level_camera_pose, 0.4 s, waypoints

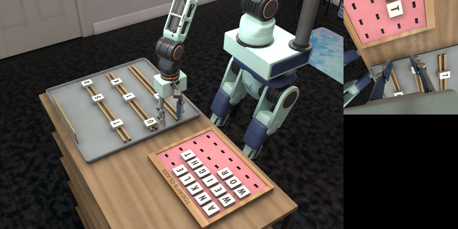R -13 880 989, 0 100 -1, -85 0 -52, 58. Base. Camera 957, -1 66 75, 100 1 0
R497720497500600499415500448058 B500500500

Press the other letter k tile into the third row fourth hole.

R473720526500600500414500448058
